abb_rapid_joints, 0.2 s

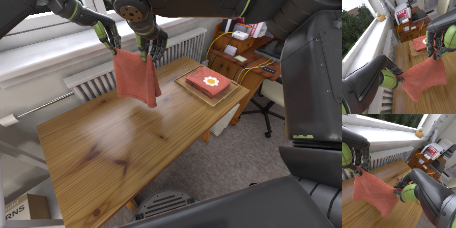R joints 120 19 -98 95 77 -91 113, 536 -44 277, 17 16 -97, 82 -57 4, 3, tips 17 37 125, 22 53 126, 5 57 124, -13 48 122, -28 50 109. L joints 105 22 -87 55 116 -68 -9, 617 57 275, -13 -19 -97, -70 71 -4, 2, tips 15 -36 125, 21 -53 126, 7 -53 126, -13 -48 121, -28 -49 109. Torso joints 286. Base. Head -14 52. Camera 96 -18 508, 60 -15 -79, -25 -97 0
T_ROB_R: MoveAbsJ [119.7,19.0,-98.5,95.0,76.5,-91.5,112.7], vmax, fine, tool0;
T_ROB_R: g_MoveTo 2.8;
T_ROB_R: Set_thumb [16.8,37.4,124.9];
T_ROB_R: Set_index [22.3,53.1,126.4];
T_ROB_R: Set_middle [4.8,57.2,124.5];
T_ROB_R: Set_ring [-12.7,48.5,122.1];
T_ROB_R: Set_little [-27.7,49.8,109.1];
T_ROB_L: MoveAbsJ [104.9,22.1,-87.5,54.6,116.1,-67.6,-8.6], vmax, fine, tool0;
T_ROB_L: g_MoveTo 2.1;
T_ROB_L: Set_thumb [14.9,-36.1,124.9];
T_ROB_L: Set_index [20.9,-52.9,126.4];
T_ROB_L: Set_middle [6.7,-53.3,126.3];
T_ROB_L: Set_ring [-13.0,-47.5,121.2];
T_ROB_L: Set_little [-27.9,-48.7,109.5];
Set_torso [286.4];
Set_base [0.0,0.0,0.0];
Set_head [-14.2,51.6];

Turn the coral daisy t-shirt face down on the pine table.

T_ROB_R: MoveAbsJ [119.1,22.6,-97.7,95.5,75.2,-87.3,105.9], vmax, fine, tool0;
T_ROB_R: g_MoveTo 0.0;
T_ROB_R: Set_thumb [21.3,80.6,99.5];
T_ROB_R: Set_index [17.8,26.1,112.2];
T_ROB_R: Set_middle [4.5,47.5,120.3];
T_ROB_R: Set_ring [-12.6,49.1,121.9];
T_ROB_R: Set_little [-27.6,49.8,109.1];
T_ROB_L: MoveAbsJ [106.5,23.3,-89.3,58.9,113.1,-64.7,0.2], vmax, fine, tool0;
T_ROB_L: g_MoveTo 0.0;
T_ROB_L: Set_thumb [21.4,-80.8,99.2];
T_ROB_L: Set_index [18.8,-26.5,113.1];
T_ROB_L: Set_middle [5.3,-38.5,118.7];
T_ROB_L: Set_ring [-12.9,-47.4,121.2];
T_ROB_L: Set_little [-27.8,-48.7,109.5];
Set_base [0.1,0.1,0.0];
